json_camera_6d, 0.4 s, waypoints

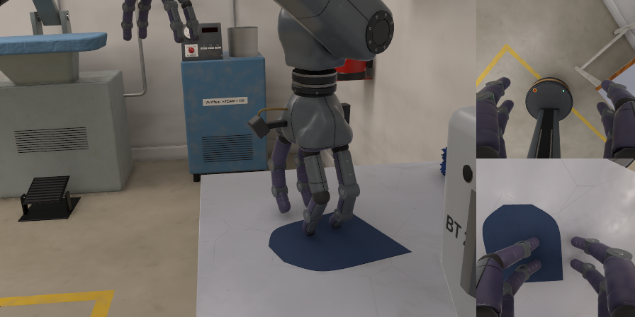R 105 75 721, 2 93 36, -38 -33 86, 54, tips 22 -37 176, 22 36 176, -22 36 176, -22 -37 176. L -173 -276 1075, 4 95 32, 75 18 -64, 151, tips 22 88 176, 22 -88 176, -22 -88 176, -22 88 176. Camera 330, -4 -95 -32
{"right": {"position": [0.105, 0.075, 0.721], "rotation": [-0.924, 0.156, -0.349, -0.382, -0.329, 0.864], "gripper": 0.054, "thumb": [0.022, -0.037, 0.176], "index": [0.022, 0.036, 0.176], "middle": [-0.022, 0.036, 0.176], "ring": [-0.022, -0.037, 0.176]}, "left": {"position": [-0.173, -0.276, 1.075], "rotation": [0.663, -0.266, 0.700, 0.748, 0.183, -0.638], "gripper": 0.151, "thumb": [0.022, 0.088, 0.176], "index": [0.022, -0.088, 0.176], "middle": [-0.022, -0.088, 0.176], "ring": [-0.022, 0.088, 0.176]}}

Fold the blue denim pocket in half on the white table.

{"right": {"position": [0.106, 0.083, 0.723], "rotation": [-0.924, 0.157, -0.348, -0.382, -0.328, 0.864], "gripper": 0.054, "thumb": [0.022, -0.037, 0.176], "index": [0.022, 0.037, 0.176], "middle": [-0.022, 0.037, 0.176], "ring": [-0.022, -0.037, 0.176]}, "left": {"position": [-0.173, -0.276, 1.075], "rotation": [0.663, -0.266, 0.700, 0.748, 0.183, -0.638], "gripper": 0.151, "thumb": [0.022, 0.088, 0.176], "index": [0.022, -0.088, 0.176], "middle": [-0.022, -0.088, 0.176], "ring": [-0.022, 0.088, 0.176]}}
